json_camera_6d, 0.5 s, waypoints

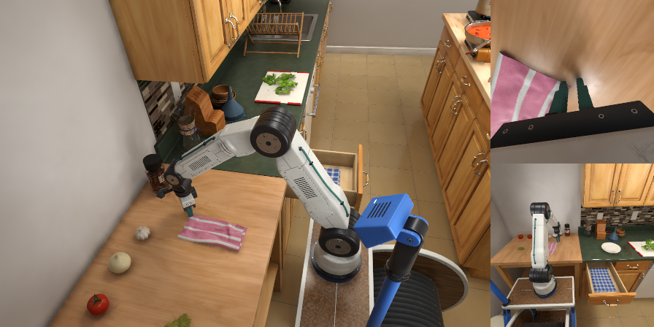R -226 195 1309, 7 73 68, -43 -59 68, 17. Camera 1924, -8 -75 -66
{"arm": {"position": [-0.226, 0.195, 1.309], "rotation": [-0.899, 0.342, -0.272, -0.431, -0.591, 0.682], "gripper": 0.017}}

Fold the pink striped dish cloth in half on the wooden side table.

{"arm": {"position": [-0.223, 0.176, 1.288], "rotation": [-0.924, 0.307, -0.229, -0.375, -0.610, 0.698], "gripper": 0.034}}
